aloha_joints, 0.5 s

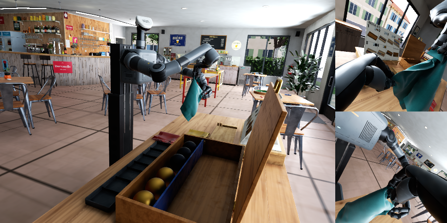R joints 66 37 -35 87 126 -97 -61, 490 5 350, -21 24 -95, -62 72 32, 0, tips 18 47 120, 25 59 125, 6 54 124, -13 51 121. L joints 26 73 -36 113 135 -28 2, 525 114 221, -22 -87 -44, -95 29 -9, 0, tips 14 -42 123, 24 -50 125, 6 -50 126, -13 -48 121. Torso joints 681. Base. Camera 848 -1445 495, -34 90 -26, 93 37 6
[0.448, 1.282, -0.634, 1.972, 2.364, -0.496, 0.032, 0.00, 0.014, -0.042, 0.123, 0.024, -0.050, 0.125, 0.006, -0.050, 0.126, -0.013, -0.048, 0.121, 1.152, 0.647, -0.609, 1.527, 2.200, -1.697, -1.064, 0.00, 0.018, 0.047, 0.120, 0.025, 0.059, 0.125, 0.006, 0.054, 0.124, -0.013, 0.051, 0.121, 0.681, 0.000, 0.000, 0.000]

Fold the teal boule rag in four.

[0.404, 1.325, -0.516, 2.049, 2.274, -0.424, -0.183, 0.00, 0.022, -0.078, 0.103, 0.022, -0.026, 0.112, 0.006, -0.037, 0.118, -0.013, -0.048, 0.121, 1.050, 0.724, -0.576, 1.613, 2.168, -1.562, -1.006, 0.00, 0.022, 0.072, 0.106, 0.022, 0.036, 0.115, 0.006, 0.046, 0.119, -0.013, 0.051, 0.121, 0.682, 0.000, 0.000, 0.000]
